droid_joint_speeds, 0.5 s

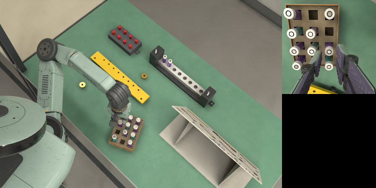R joints -39 103 63 135 61 99 65, 473 -156 104, 0 0 -100, -23 97 0, 25. Torso joints 612. Base. Camera 86 -452 1367, 38 20 -90, 53 -85 3

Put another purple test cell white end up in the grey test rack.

[-0.01, -0.08, 0.17, 0.10, 0.17, -0.09, -0.02, 0.79, 0.000, 0.000, 0.000, 0.000]
